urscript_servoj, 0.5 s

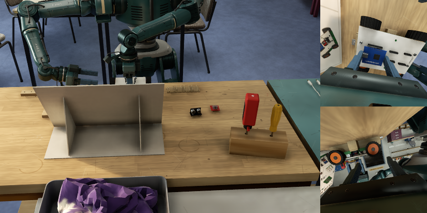R joints 41 90 -80 102 -7 66 -127, 316 -292 85, 9 97 -21, -100 9 0, 74. L joints 95 -18 -103 55 -77 81 -29, 450 -160 100, -1 0 -100, -98 18 1, 59. Torso joints 404. Base. Camera 1770 -355 844, -82 20 -54, 24 97 0
servoj([0.7212, 1.5682, -1.4009, 1.7846, -0.1163, 1.1513, -2.2079]) # right
rq_move(82) # right
servoj([1.6631, -0.3117, -1.8011, 0.9624, -1.3433, 1.4124, -0.5024]) # left
rq_move(118) # left
set_torso([0.404])
set_base([0.000, 0.000, 0.0000])

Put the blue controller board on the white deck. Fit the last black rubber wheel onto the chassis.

servoj([1.6511, -0.3063, -1.8100, 0.9764, -1.3568, 1.3878, -0.5018]) # left
rq_move(141) # left
